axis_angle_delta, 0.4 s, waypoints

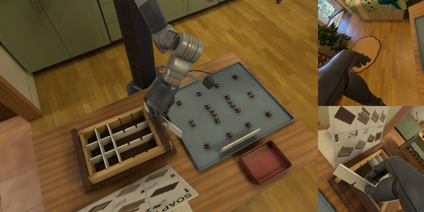R 414 -512 162, -1 -8 -100, -16 -98 8, 0, tips 15 40 124, 24 54 125, 6 54 125, -10 42 56, -22 42 51. L 493 113 266, 0 0 -100, -100 0 0, 96, tips 15 12 123, 21 -106 124, 4 -106 125, -13 -107 122, -28 -104 102. Base. Camera 603 -761 759, -32 40 -86, 83 55 -5

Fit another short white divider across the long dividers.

right position: -8.8 -9.6 -1.8; rotation: -0.03 0.02 -1.00 21.7; thumb: 0.2 1.8 -0.7; index: -0.2 -0.8 -0.3; middle: -0.1 -0.8 -0.5; ring: 0.0 0.0 0.0; little: 0.1 -0.1 0.0
left position: 0.0 -0.1 0.0; rotation: 0.16 -0.99 0.02 0.1
base: 0.0 0.0 0.0
